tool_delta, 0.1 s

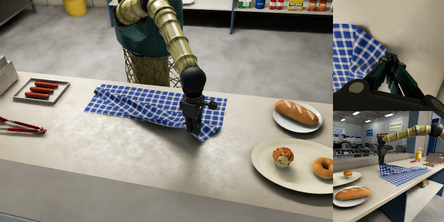R 52 836 839, 0 100 -1, -49 -1 -87, 3. Camera 940, -4 66 75, 100 6 0

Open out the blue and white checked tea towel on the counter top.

R538530524490510486501
